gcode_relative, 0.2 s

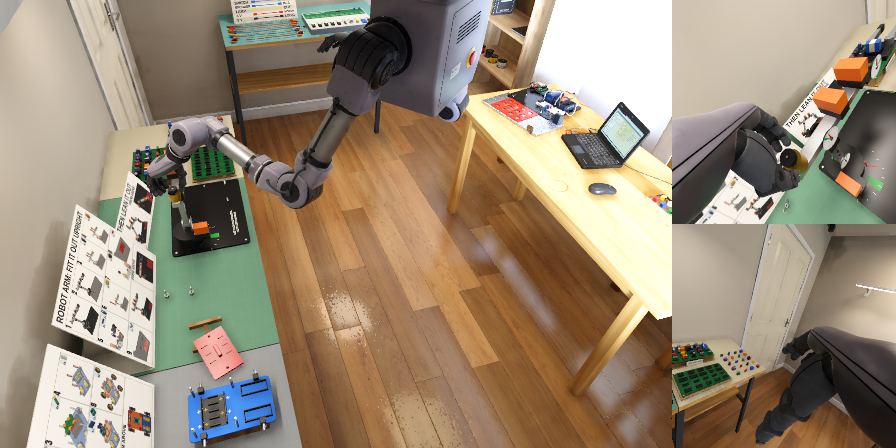R 473 -277 1246, 43 27 -86, 90 -22 38, 96, tips 15 -12 123, 26 105 124, 5 106 125, -16 106 122, -40 102 103. L 547 426 1108, -2 -1 -100, -91 -42 2, 35, tips 15 -22 124, 23 -71 125, 5 -71 125, -13 -72 122, -33 -72 110. Base. Camera -427 1020 1947, 41 -60 -69, -83 -56 0

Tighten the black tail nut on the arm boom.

T2 G91 G1 X-0.2 Y0.2 Z-0.6 A0.3 B-0.1 C25.4 S34.9
